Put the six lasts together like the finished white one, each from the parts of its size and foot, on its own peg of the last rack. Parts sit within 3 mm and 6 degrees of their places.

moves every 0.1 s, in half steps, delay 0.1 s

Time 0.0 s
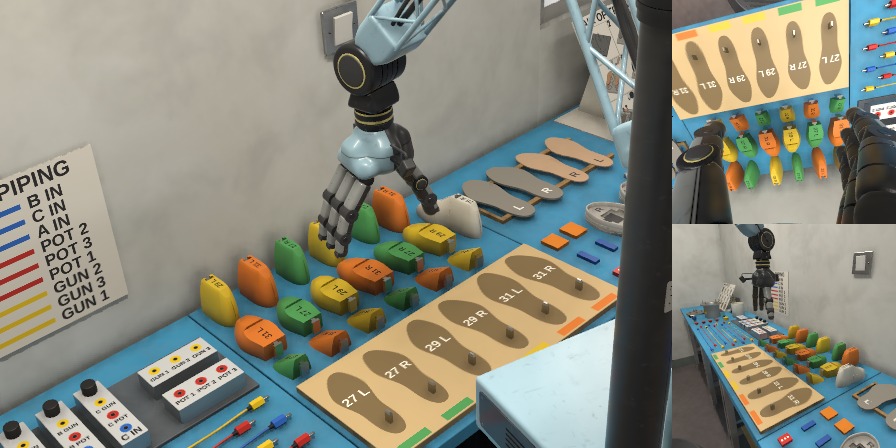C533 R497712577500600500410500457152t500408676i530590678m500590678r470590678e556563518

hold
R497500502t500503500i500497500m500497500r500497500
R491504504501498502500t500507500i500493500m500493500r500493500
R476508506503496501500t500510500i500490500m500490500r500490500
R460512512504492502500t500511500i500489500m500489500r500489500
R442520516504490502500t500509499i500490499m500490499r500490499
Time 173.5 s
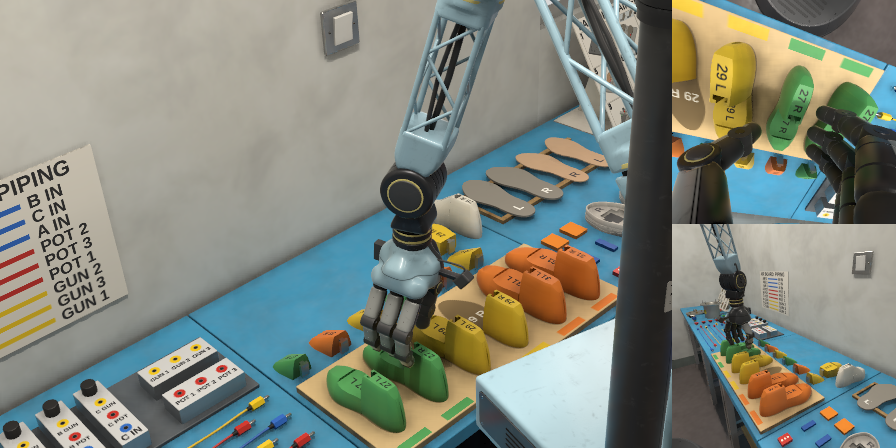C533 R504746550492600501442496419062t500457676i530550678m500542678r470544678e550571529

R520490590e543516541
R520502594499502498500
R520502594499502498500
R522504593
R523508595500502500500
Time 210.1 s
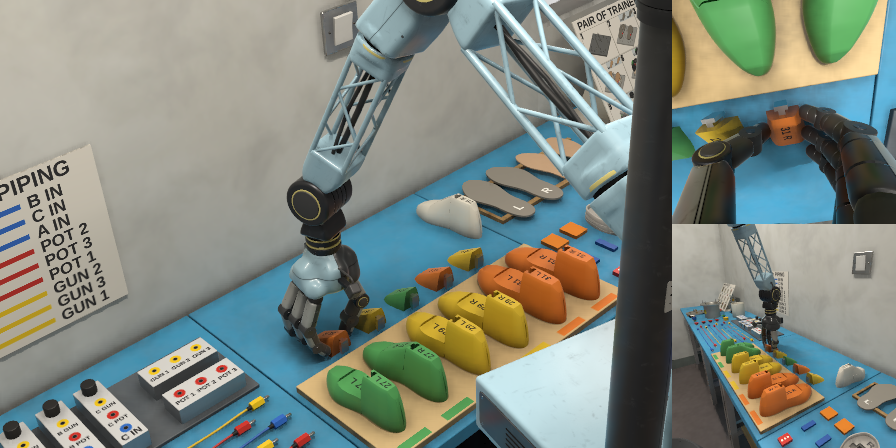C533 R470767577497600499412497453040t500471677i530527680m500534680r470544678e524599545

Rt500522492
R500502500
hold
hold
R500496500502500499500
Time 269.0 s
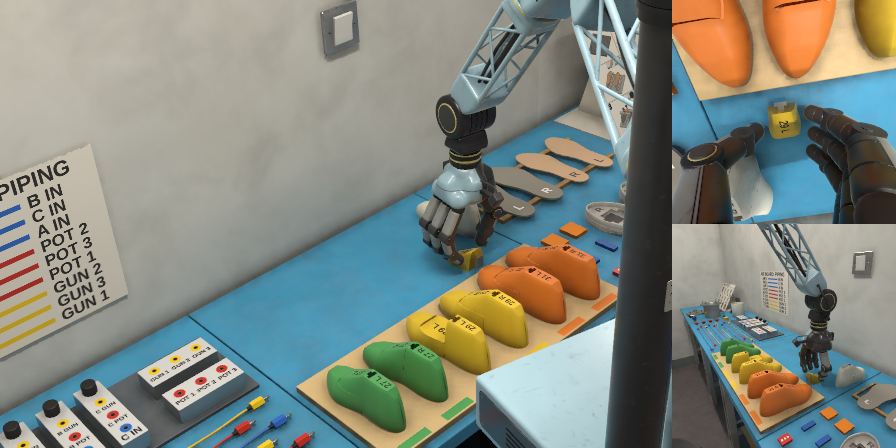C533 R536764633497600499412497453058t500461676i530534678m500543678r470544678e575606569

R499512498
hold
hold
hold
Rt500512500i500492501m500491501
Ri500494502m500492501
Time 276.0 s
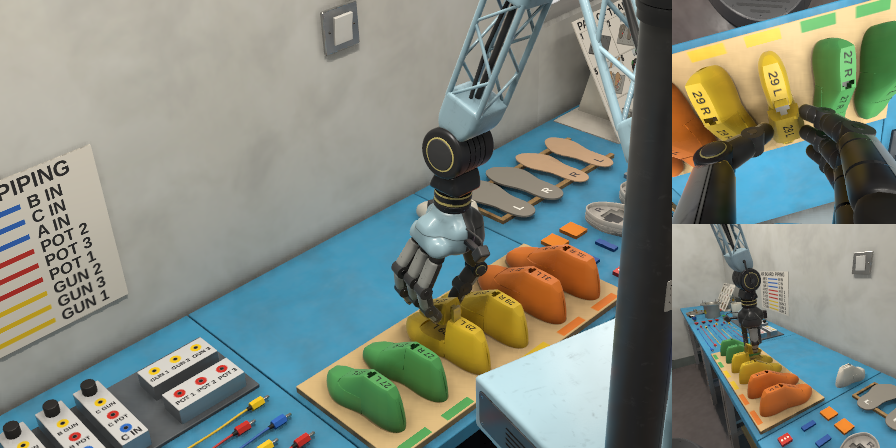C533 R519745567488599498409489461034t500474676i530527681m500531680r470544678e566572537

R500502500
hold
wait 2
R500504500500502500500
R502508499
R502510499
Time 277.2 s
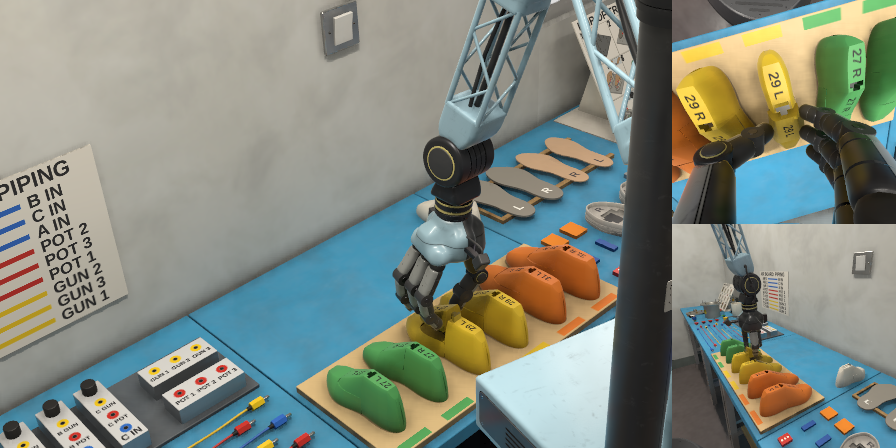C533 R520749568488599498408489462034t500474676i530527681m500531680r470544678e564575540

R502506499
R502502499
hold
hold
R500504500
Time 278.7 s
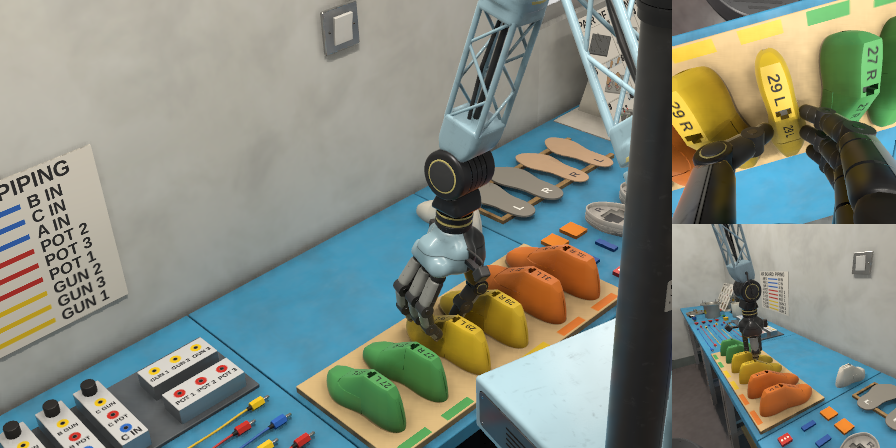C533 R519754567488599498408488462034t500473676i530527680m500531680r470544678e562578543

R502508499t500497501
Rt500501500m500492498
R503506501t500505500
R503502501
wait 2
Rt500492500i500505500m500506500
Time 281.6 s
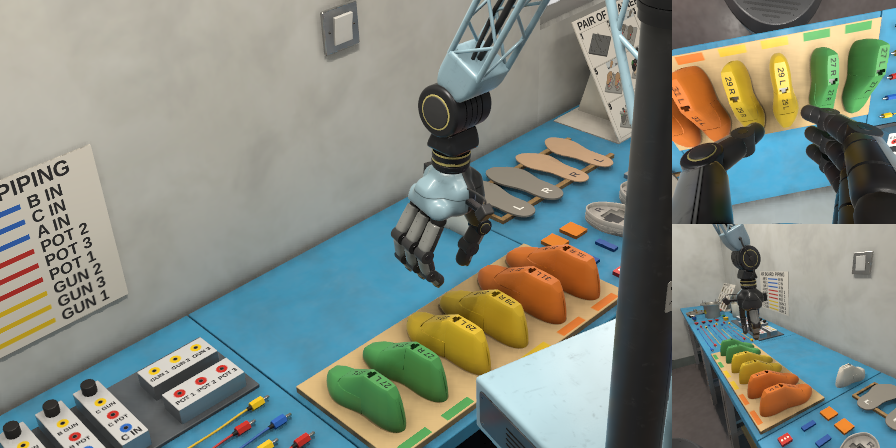C533 R521726569492600499412492453054t500461676i530530678m500539678r470544678e573562523

R506432532501486494500
R504442528501488494500
R502454522501488494500
R505462518501486494500
R504472514501486494500
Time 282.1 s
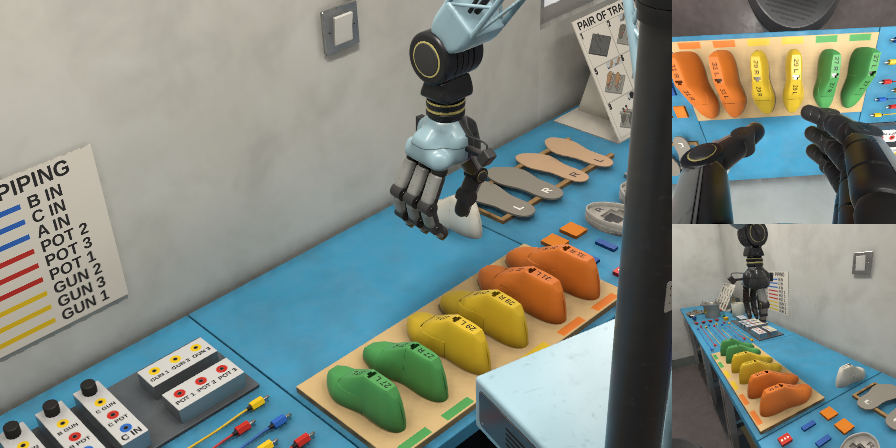C533 R522709577496600500418497442054t500461676i530530678m500539678r470544678e577558514

R503482508501488494500
R500492504501492497500
hold
hold
hold
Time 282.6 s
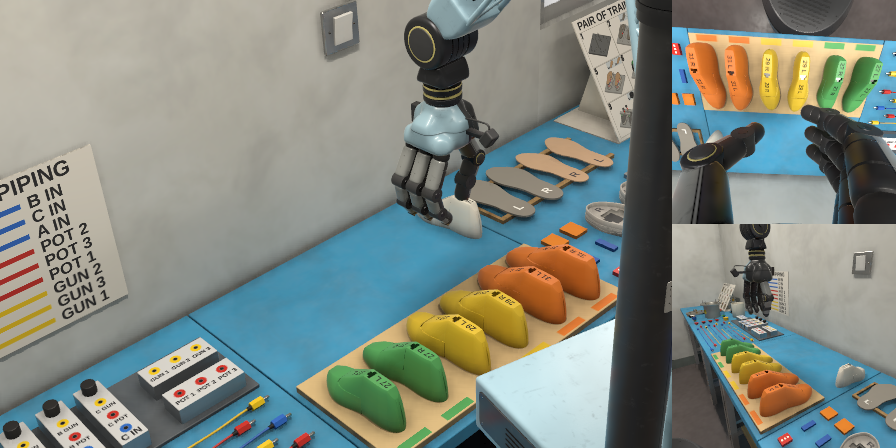C533 R523705579499600500424500435054t500461676i530530678m500539678r470544678e577557513

R502504499500504500500
R506512501500510500500
R509522503498512501500
R515530505498512501500
R519542507498512501500
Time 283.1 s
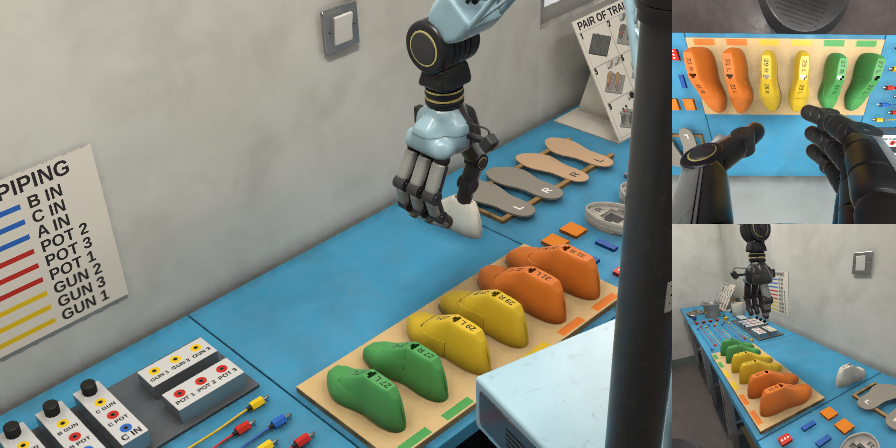C533 R524707579499600500420499440054t500461676i530530678m500539678r470544678e577558515

R520550506499510503500
R525558505499510503500
R528562503500510500500
R527564504500512500500
R525562505501510502500
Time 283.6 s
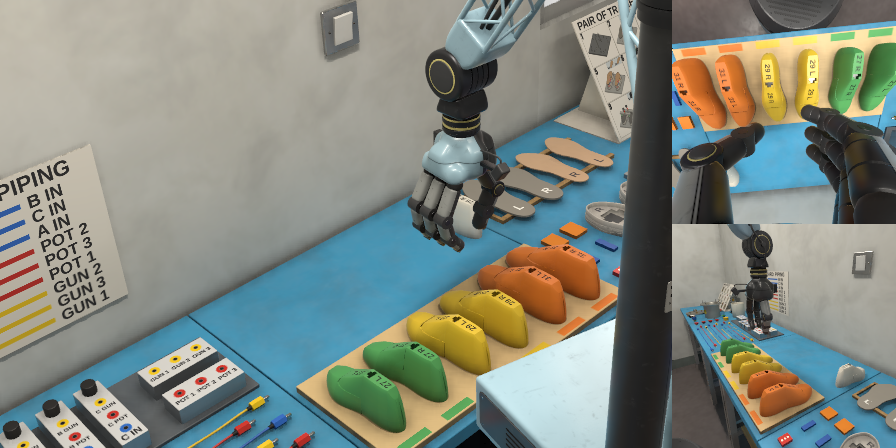C533 R530721581498600499414498448054t500461676i530530678m500539678r470544678e577562524

R525562505501506502500
R524562504
R518564505
R515564505
R509562503
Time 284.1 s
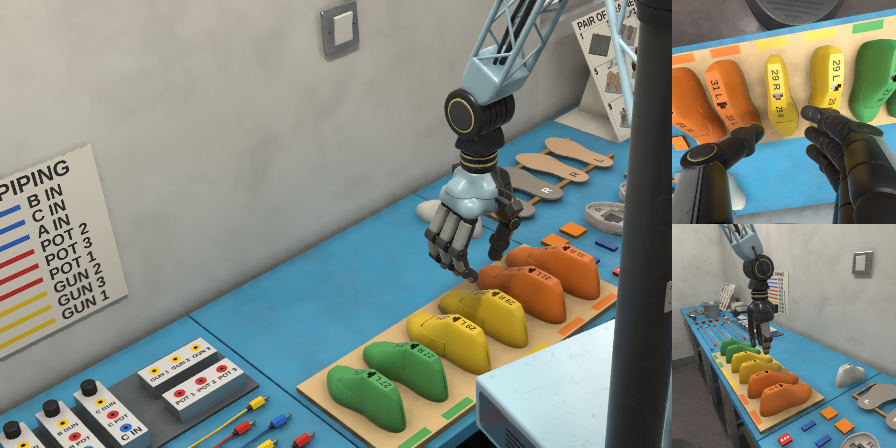C533 R536738582497600499412497453054t500461676i530530678m500539678r470544678e575570536

R504556500
R501546497
R499536498
R500526500
R500516500
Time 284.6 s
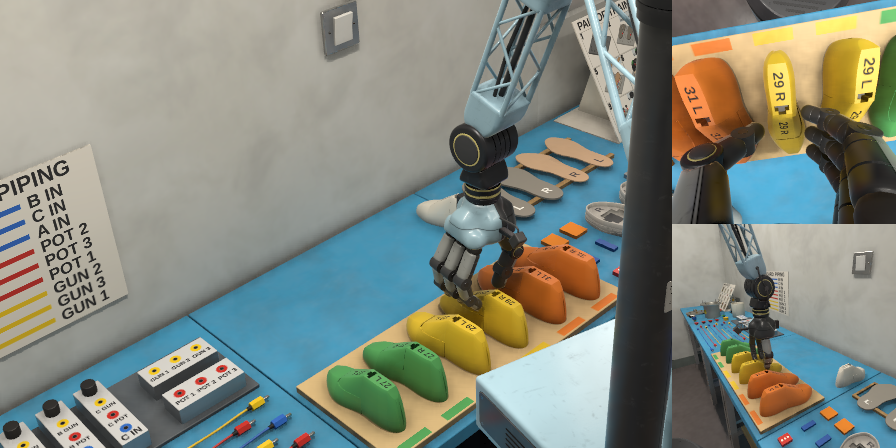C533 R537752582497600499412497453054t500461676i530530678m500539678r470544678e571578545

R500506500
hold
R500500500
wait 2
R499500498
R496500498
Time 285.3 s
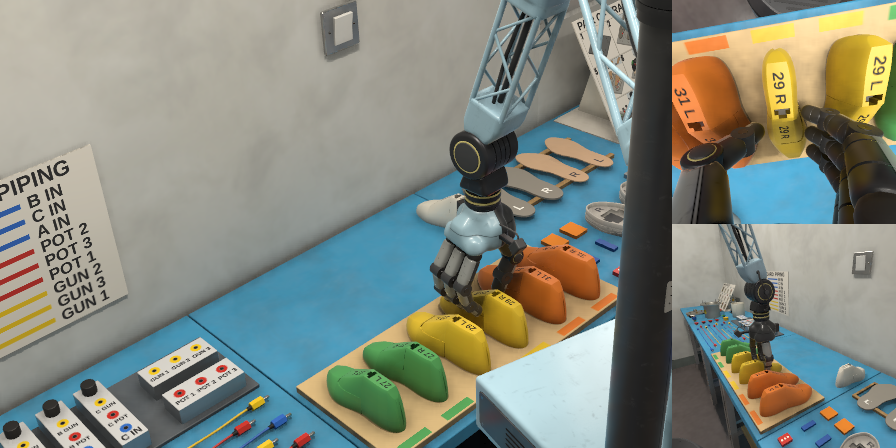C533 R537755582497600499412497453054t500461676i530530678m500539678r470544678e570580547

R495500496
hold
R498500497
R495498496
R495498496
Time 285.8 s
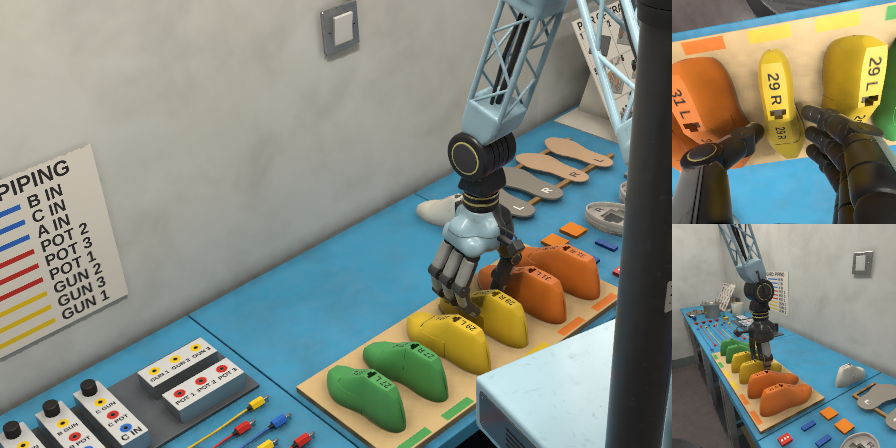C533 R536755581497600499412497453054t500461676i530530678m500539678r470544678e569580546

R495500496
hold
Rt500500501
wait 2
R499500498t500501501
Rt500501500
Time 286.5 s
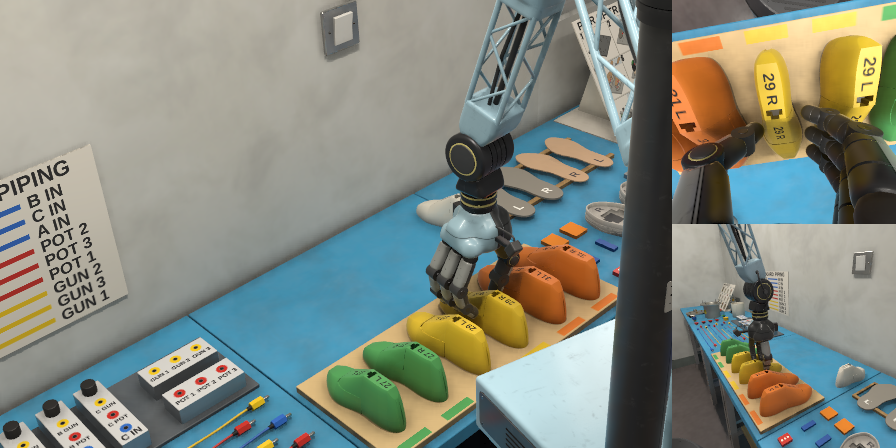C533 R535755581497600499412497453055t500461676i530530678m500539678r470544678e568580546

R497498499
R496500498t500502499
Rt500502498
Rt500502497
hold
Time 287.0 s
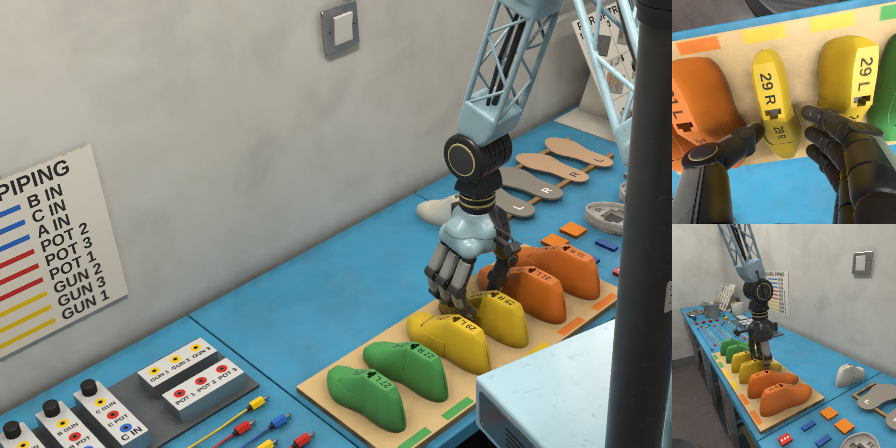C533 R535755581497600499412497453053t500462675i530530678m500539678r470544678e568579546

Rt500501498
R500498500t500499500
R503494501t500498502
R504488502t500498504
R502478503t500499502
R501468502
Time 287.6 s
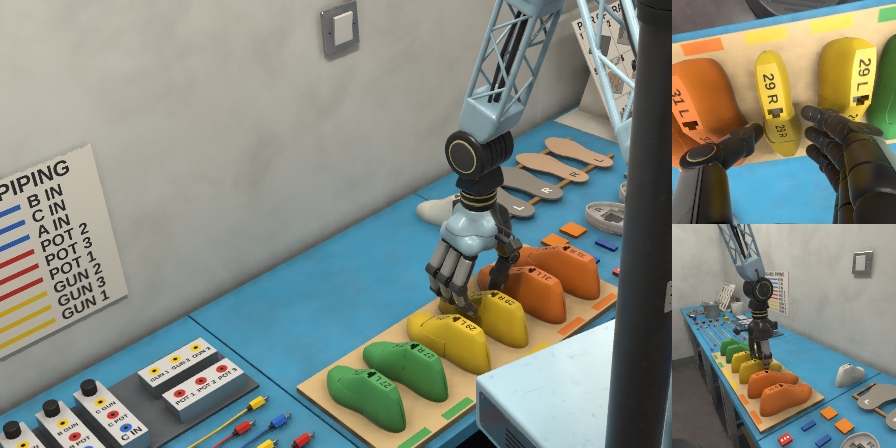C533 R535753581497600499412497453055t500460676i530530678m500539678r470544678e568579545

R500458500t500501499
R504452502
R518460517
R536474529
R546490537
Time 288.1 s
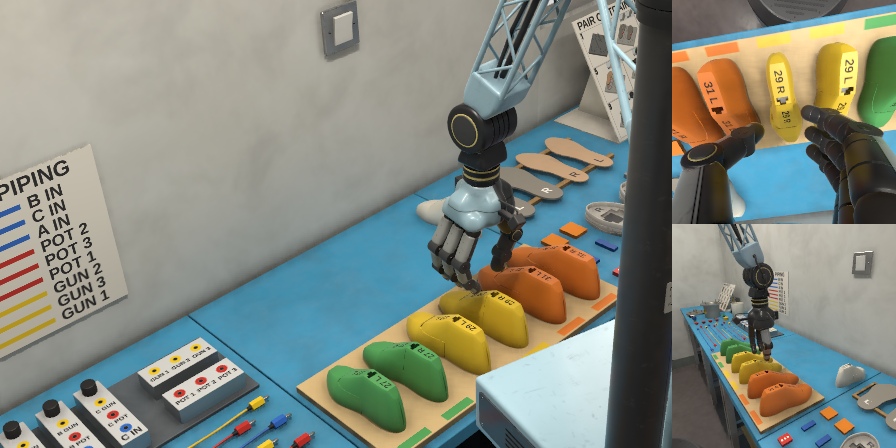C533 R538742583497600500412498452054t500461676i530530678m500539678r470544678e574573539

R548498541
R548502541
R546502542
R545508540
R541518533
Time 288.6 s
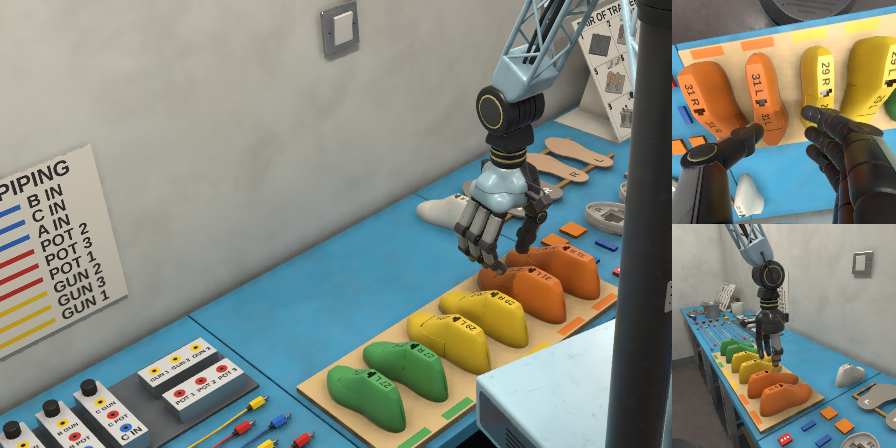C533 R550742594497600499412497452054t500461676i530530678m500539678r470544678e584574542

R526534519
R513546506
R502544499
R500534500
R501524497
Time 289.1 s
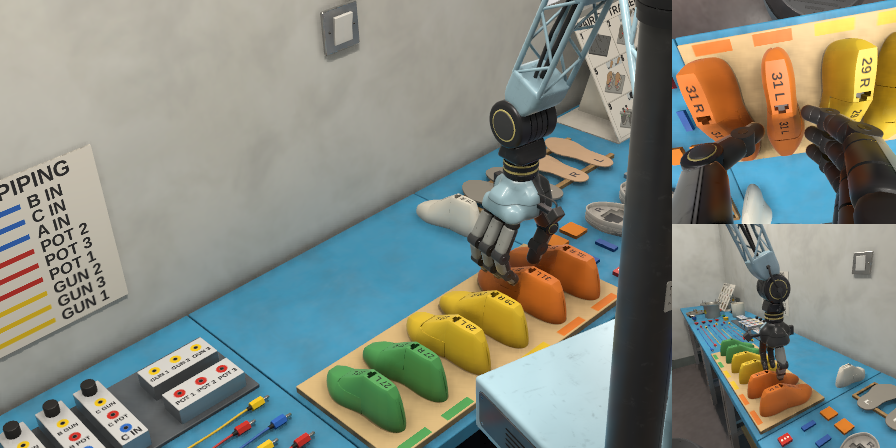C533 R555752597497600499412497453054t500461676i530530678m500539678r470544678e587581549

R499516498
R499508498500500500500
R500502500
hold
hold
R497500499
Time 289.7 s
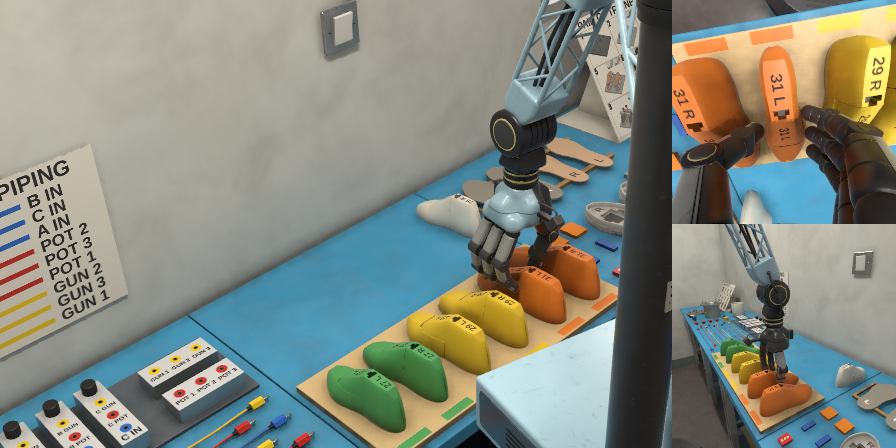C533 R555755597497600499412497453054t500461676i530530678m500539678r470544678e585583551

R496500498
R497500495
R497498495
R497498495
R495500496
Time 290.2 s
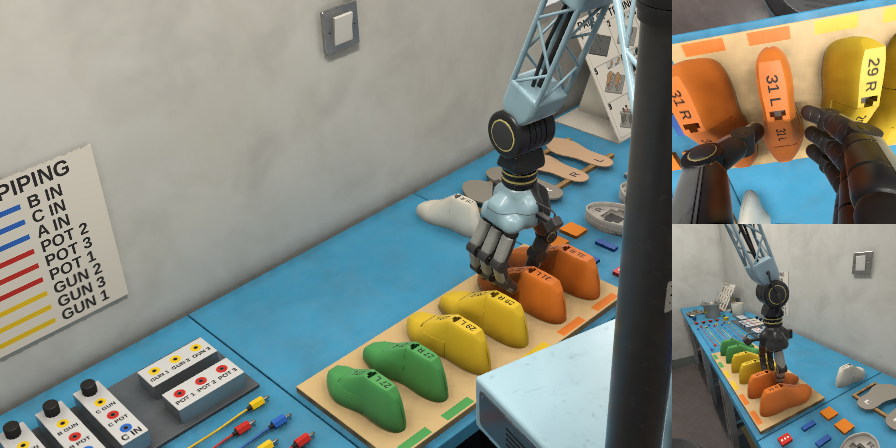C533 R554754596497600499412497453054t500461676i530530678m500539678r470544678e585583551

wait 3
Rt500501501
R499500498
hold
Rt500502500
hold
Rt500502499
R500498500t500502498
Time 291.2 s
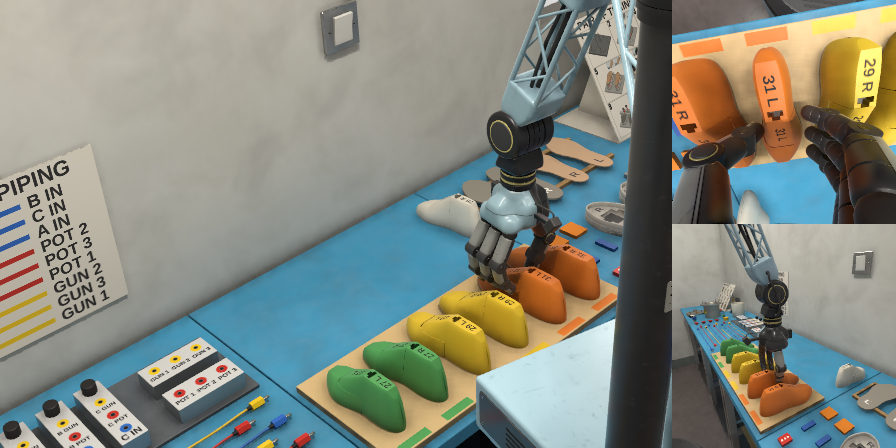C533 R554754596497600499412497453054t500461676i530530678m500539678r470544678e584583551

R501494502t500501498
R502488503t500500498
R501480502t500499500
R501470502
R503458501t500499501
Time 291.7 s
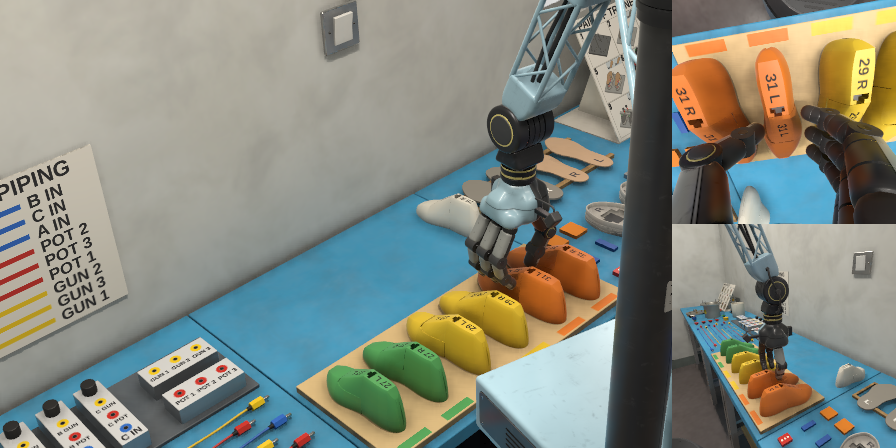C533 R554751596497600499412497453053t500462675i530530678m500539678r470544678e585581549

R504454502t500499501
R517462515
R531474530
R542486539
R546494542e527510509
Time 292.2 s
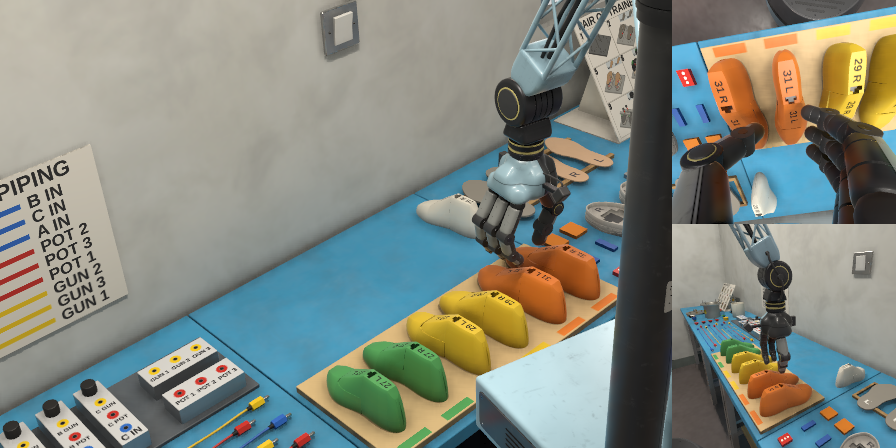C533 R559742600497600499412497453054t500461676i530530678m500539678r470544678e590576544

R548500541
R547504539
R546510537
R538520533
R523536521
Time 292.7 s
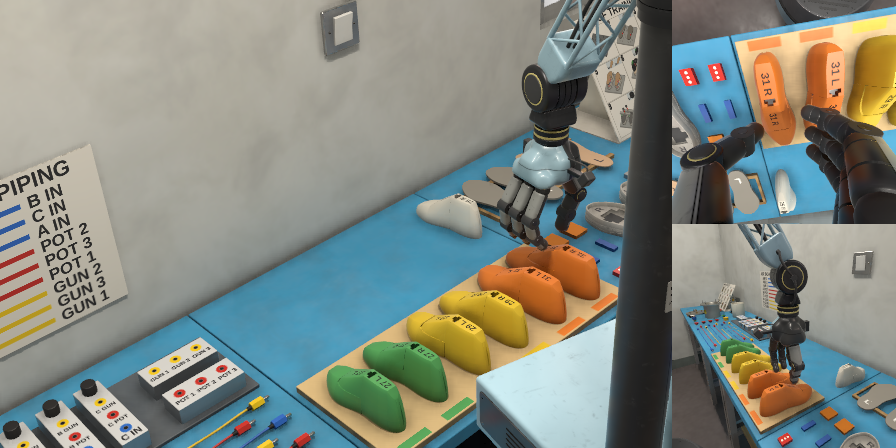C533 R571743611497600499412497453054t500461676i530530678m500539678r470544678e598580547

R507548507
R498544501
R499534498
R501524497
R501514497
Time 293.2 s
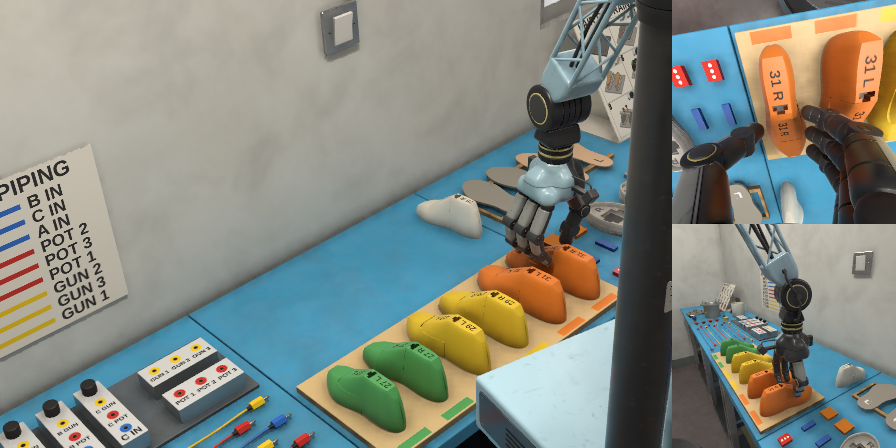C533 R573753613497600499412497453054t500461676i530530678m500539678r470544678e599587554

R500506500
hold
R500500500
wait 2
R499500498
R495500496
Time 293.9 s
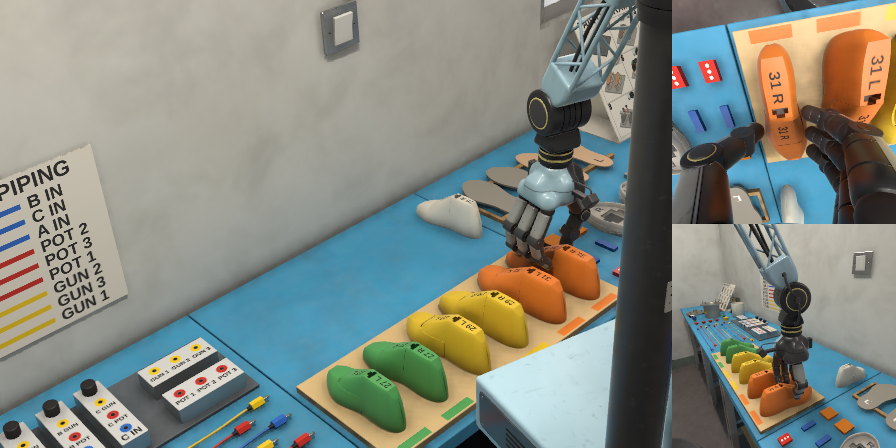C533 R573755612497600499412497453054t500461676i530530678m500539678r470544678e599588555

R494498494
R495498496
R495500496
R495500496
hold
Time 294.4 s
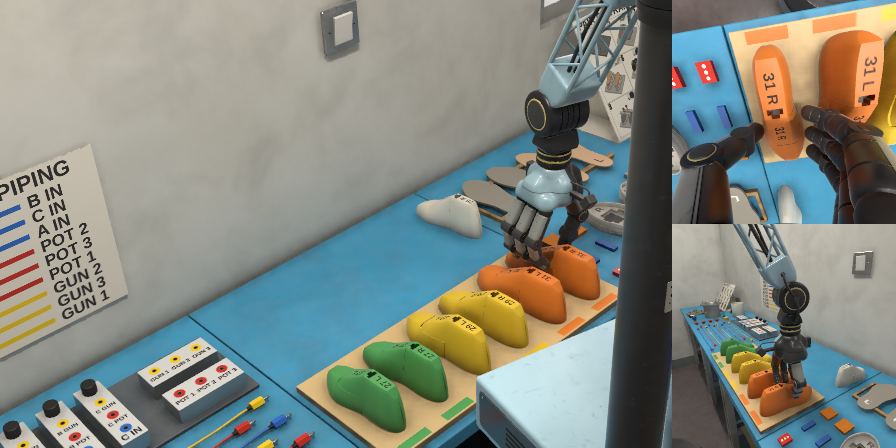C533 R572755611497600499412497453054t500461676i530530678m500539678r470544678e598588555

Rt500501501
hold
Rt500502500
Rt500503500
R500496500t500503499
R501490502
R504482502t500502498
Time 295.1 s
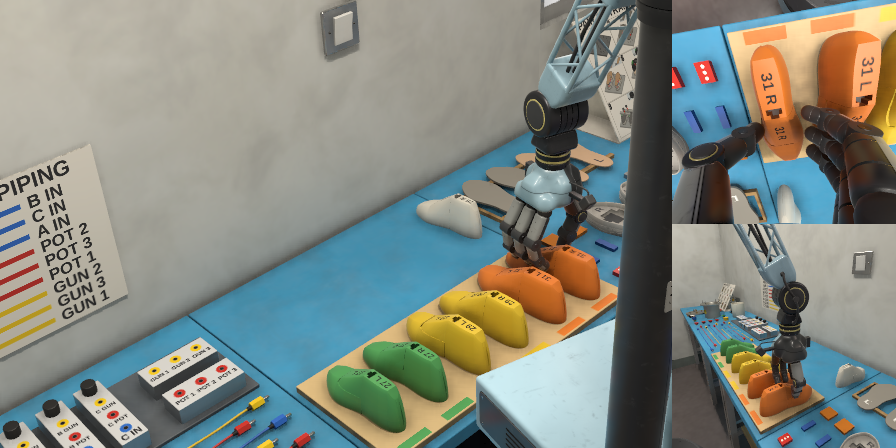C533 R572754611497600499412497453054t500462676i530530678m500539678r470544678e597587554

R504476502t500500499
R503466501t500498500
R500458500
R500456500
R502458499
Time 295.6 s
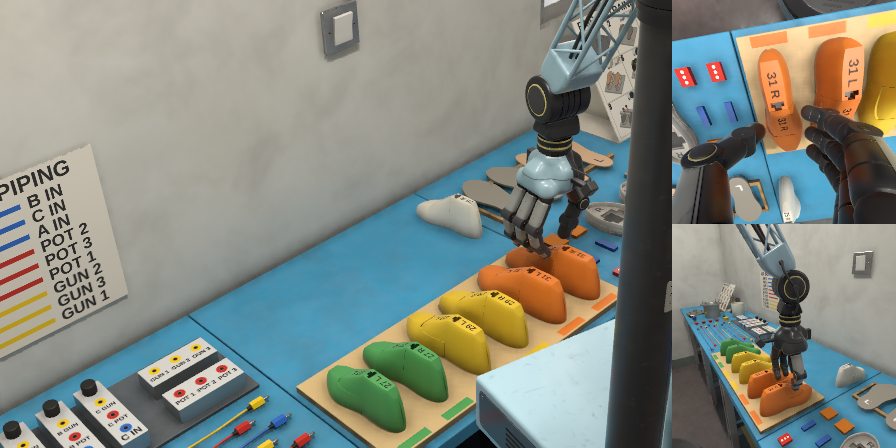C533 R572747612497600499412497453053t500463675i530530678m500539678r470544678e599583550

R500464500
R500470500
R500482500
R500488500
hold
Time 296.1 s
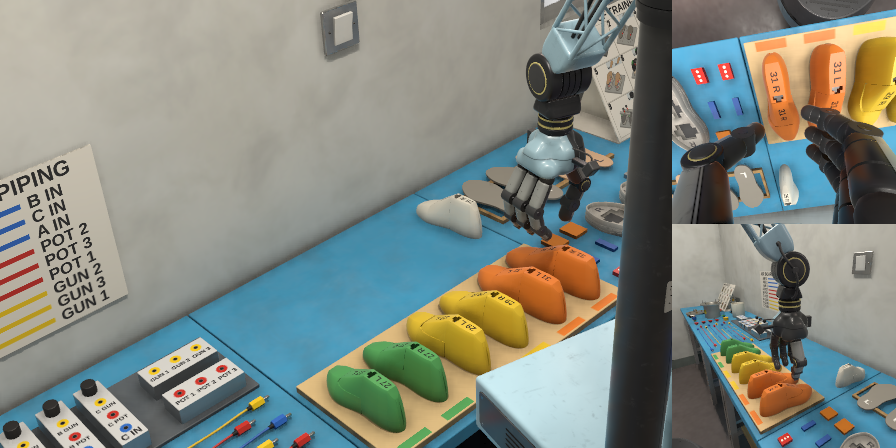C533 R572738611497600499412497453053t500462675i530530678m500539678r470544678e600578545

hold
hold
R496492498t500497500i500508500r500494500
R491482497500498500500t500493500i500512500m500504500r500498500
R483466492500496500500t500490500i500514500m500507500r500502500
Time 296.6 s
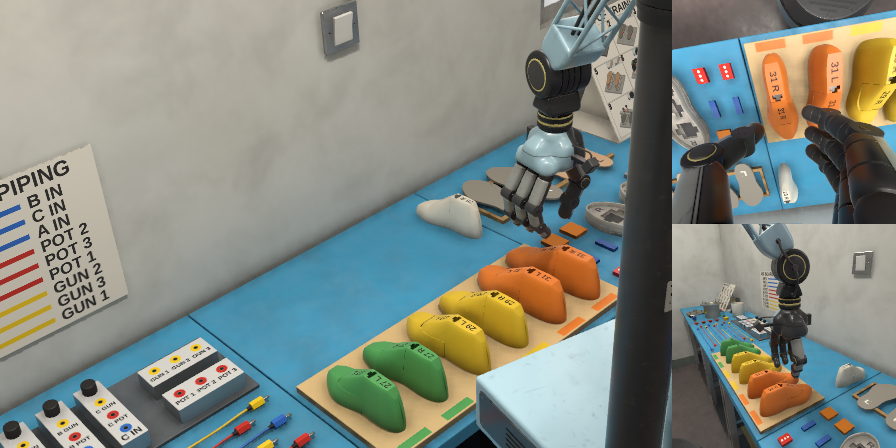C533 R572736611497600499412497453054t500461675i530534678m500539678r470542678e600577544

R475454487500496500500t500488500i500513499m500510500r500508499
R462442482502494499500t500488500i500513499m500511500r500511499
R449438473501492497500t500488500i500513500m500512500r500512500
R436442463499492498500t500487500i500512500m500512500r500512500
R425452454500492500500t500487500i500512500m500512500r500512500
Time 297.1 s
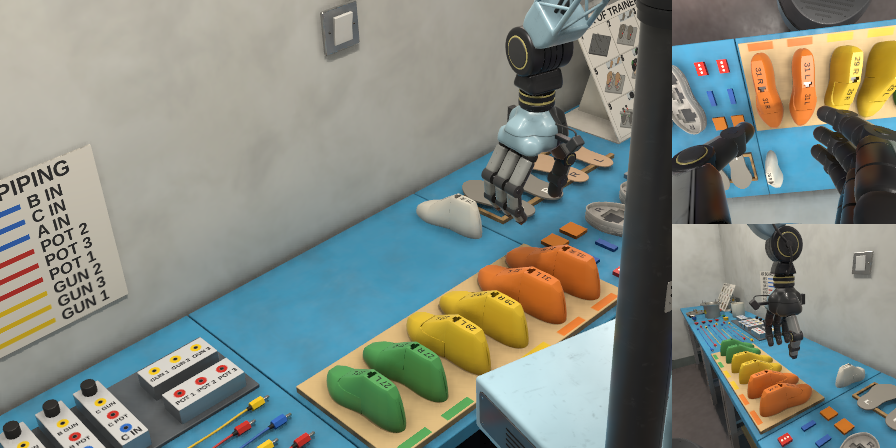C533 R562722606498600500415498448084t500446676i530553678m500553678r470553678e596570535

R419460448500492500500t500487500i500512500m500512500r500512500
R413464447499492498500t500487500i500512500m500512500r500512500
R416466447499492498500t500488500i500512500m500512500r500512500
R420464450500490500500i500511500m500512500r500511500
R423464452500490500500t500489501i500512500m500512500r500511500
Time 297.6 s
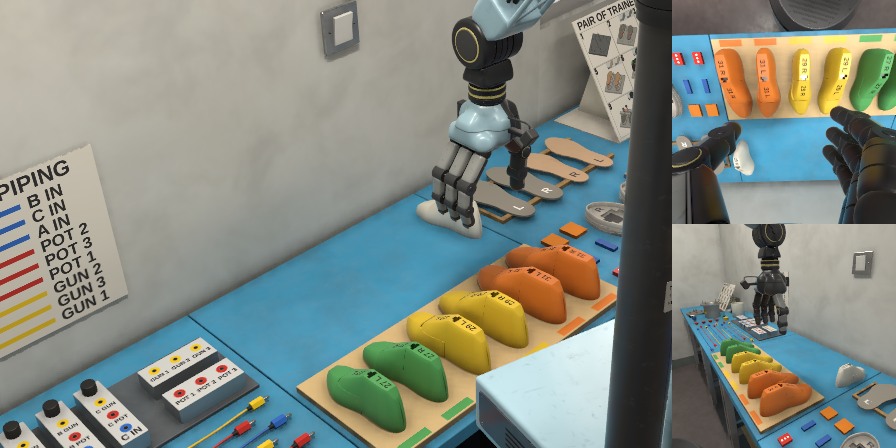C533 R540712593499600500419500441120t500428676i530571678m500571678r470571678e586562524

R427470454500492500500t500486500i500511500m500511500r500511500
R439476461500494500500t500488501i500512500m500509500r500509500
R455482467499494498500t500487500i500506501m500506501r500510500
R470486479i500506500m500507500
R478492488498498501500t500495499i500503500
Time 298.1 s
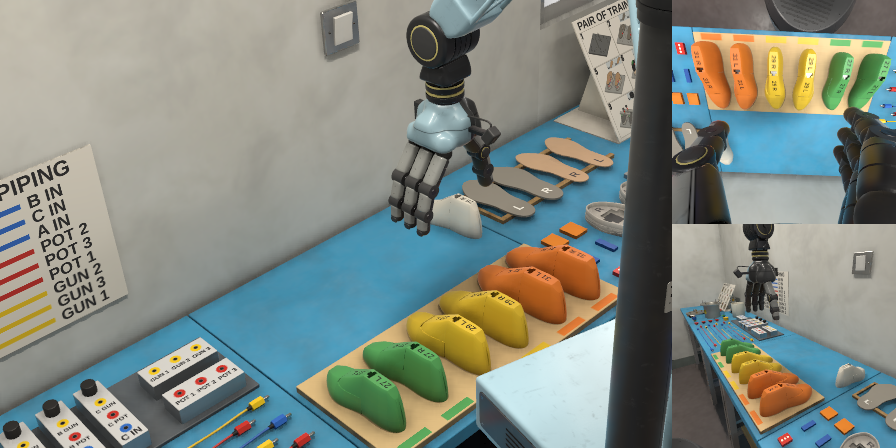C533 R524705582500600501423501436152t500410677i530588678m500587679r470588678e579558516

R490496495r500501500
hold
R500500500
Rt500499500
hold
hold
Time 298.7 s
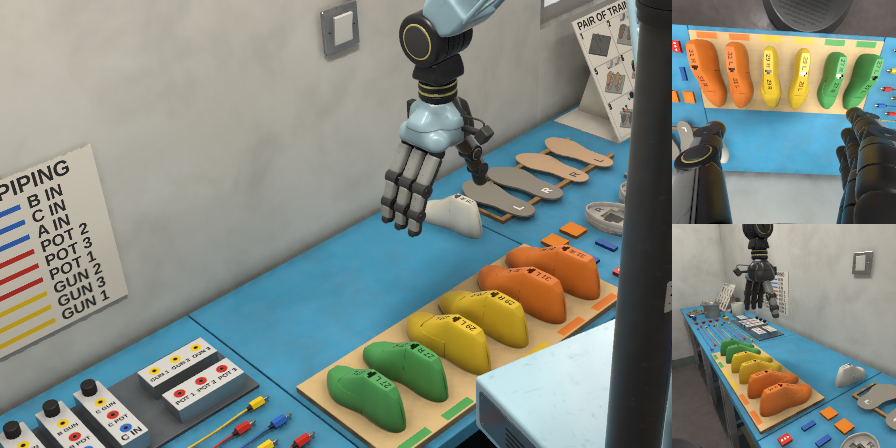C533 R522704581500600500423500436152t500407676i530590678m500591678r470590678e578558515

R501504502t500504500i500497500m500496500r500497500
R504508502t500508500i500493500m500493500r500493500
R506514501t500510500i500490500m500490500r500490500
R510522501499500503500t500510500i500490500m500490500r500490500
R511530502t500509500i500490500m500490500r500490500
R515534505t500508500i500490500m500490500r500489500
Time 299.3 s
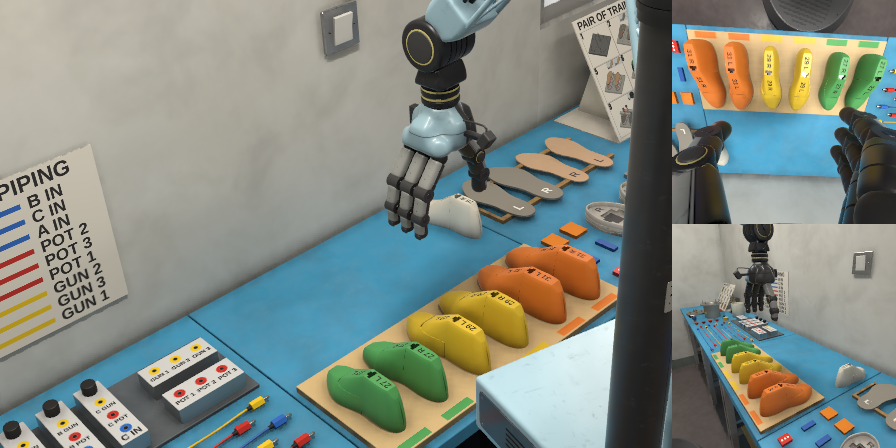C533 R523707581499600500423499436139t500417676i530580679m500580679r470580678e578559517

R517540504498500501500t500507499i500490499m500490499r500489499
R518542502t500506499i500489499m500490499r500489499
R519542504t500506500i500489500m500490500r500489500
R518542502t500507500i500489500m500490500r500490500
R518542502498500501500t500508500i500489500m500489500r500489500
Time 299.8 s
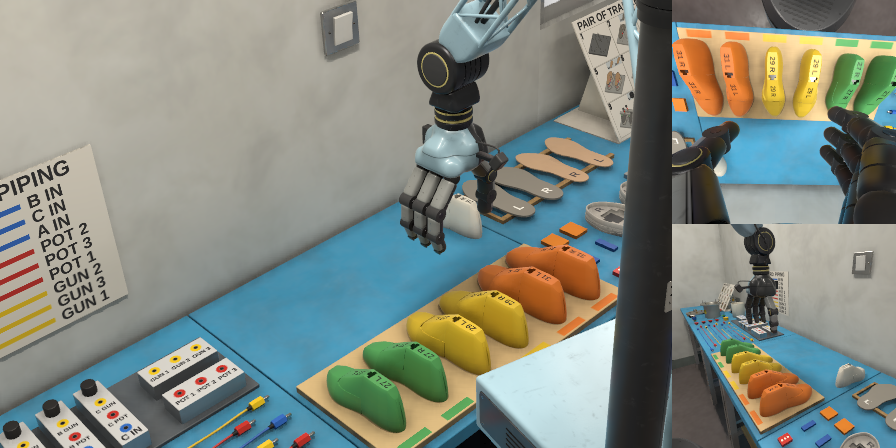C533 R527718582498600499423498436114t500427676i530564678m500565678r470564678e579563525

R518542502t500509500i500488500m500488500r500488500
R517542504t500510500i500488500m500488500r500488500
R516542502t500510499i500489500m500489500r500495500
R514542503t500510500i500495500m500495500r500495500
R512542504t500510500i500496500m500496500r500496500
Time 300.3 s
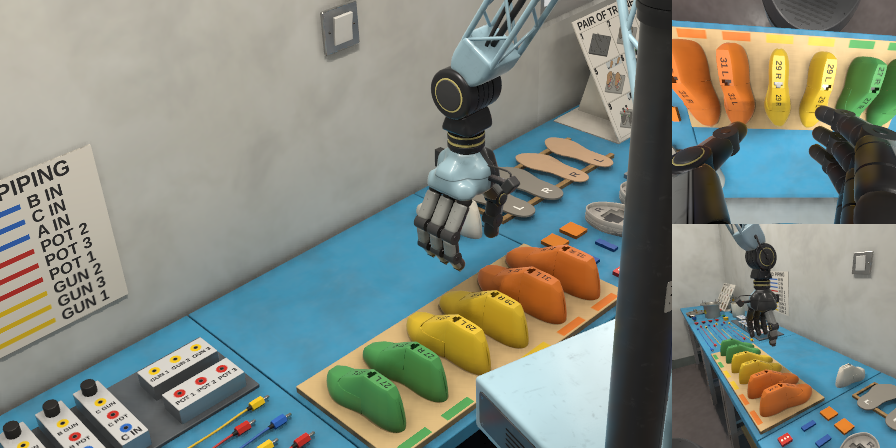C533 R532729583498600498423497436086t500439676i530547678m500548678r470548678e579568533

R509542503t500510500
R507542500t500505500i500499500m500499500r500499500
R507542500i500498500m500497500r500498500
R504542500t500501500i500499500m500499500r500499500
R503544501t500504500
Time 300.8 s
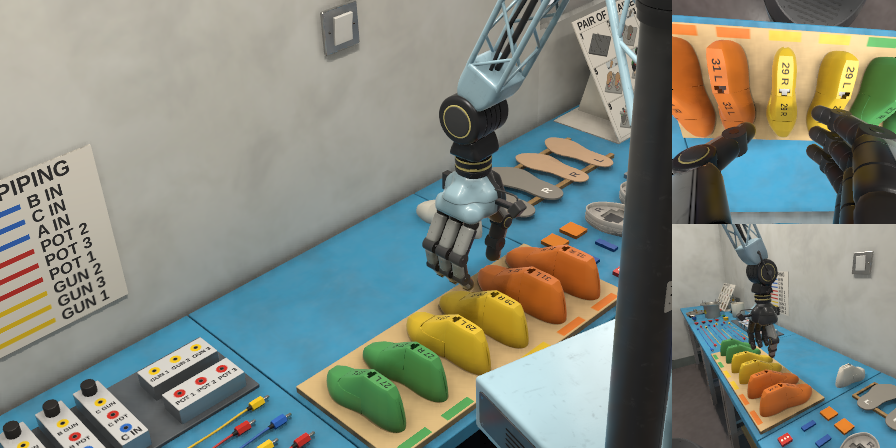C533 R534741583498600498423497436072t500449676i530544678m500545678r470545678e577574540

R502544499t500502500i500499500m500499500r500499500
R502542499t500505500i500498500m500497500r500497500
R502540499t500502500i500501500m500501500r500499500
R500534500i500499500m500499500
R500528500t500501500i500501500m500501500r500501500
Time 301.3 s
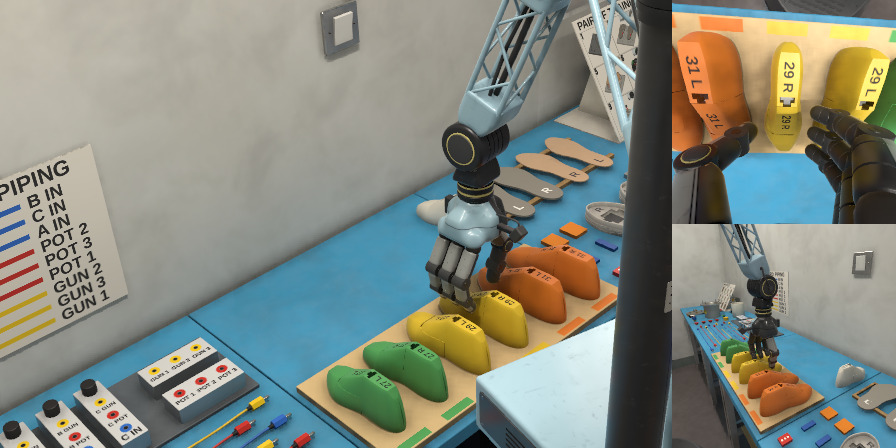C533 R535753583498600498423497436066t500453676i530543678m500542678r470543678e573580548

R499518498m500501500
R499510498
R500506500t500501500
hold
R500500500
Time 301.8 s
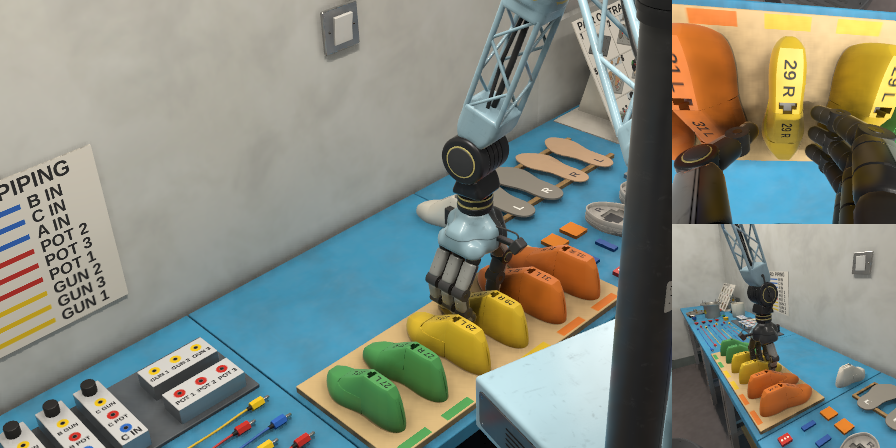C533 R535757583498600498423497436067t500453676i530543678m500544678r470543678e571583550

hold
Rt500502500i500498500m500498500r500498500
Rt500505500i500495500m500495500r500495500
R497500499
Rt500505500i500495500m500495500r500495500
Rt500505500i500496500m500496500r500496500
Rt500503500i500499500m500498500r500499500
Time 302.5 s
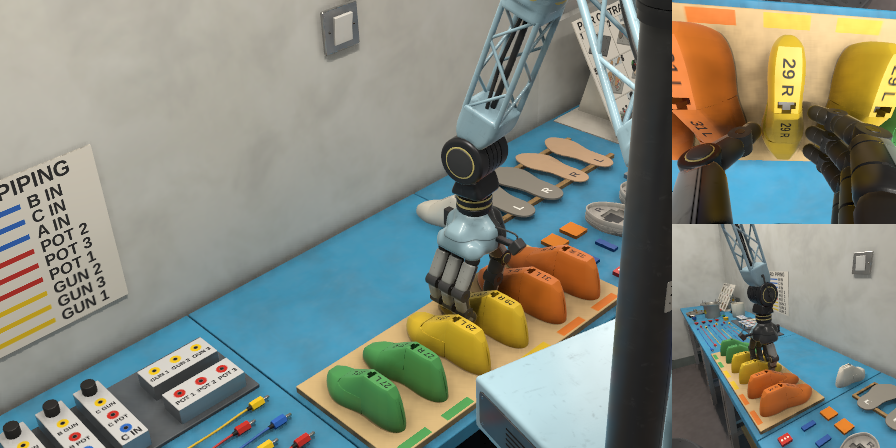C533 R534758583498600498423497436058t500457676i530539678m500539678r470539678e571583550

Rt500506499i500497500m500497500r500497500
Rt500501500i500499500m500499500r500499500
Rt500504499i500498500m500498500r500498500
Rt500501500i500499500m500499500r500499500
Ri500499500
Ri500499500m500498500r500499500
Rt500503500i500499500r500499500
